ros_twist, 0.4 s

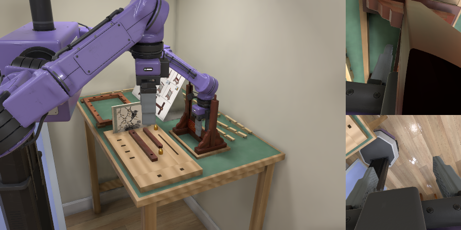R 349 -383 367, 0 0 -100, 0 -100 0, 94. L 605 100 38, 0 0 -100, -94 -35 0, 36. Base. Camera 318 -1022 653, 13 90 -43, 99 -13 3

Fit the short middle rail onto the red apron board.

right_twist: {linear: {x: 0.000, y: 0.000, z: 0.000}, angular: {x: 0.00, y: 0.00, z: 0.00}}
right_gripper: {position: 0.094}
left_twist: {linear: {x: -0.022, y: -0.007, z: 0.063}, angular: {x: 0.00, y: 0.00, z: 0.00}}
left_gripper: {position: 0.036}
cmd_vel: {linear: {x: 0.000, y: 0.000}, angular: {z: 0.000}}
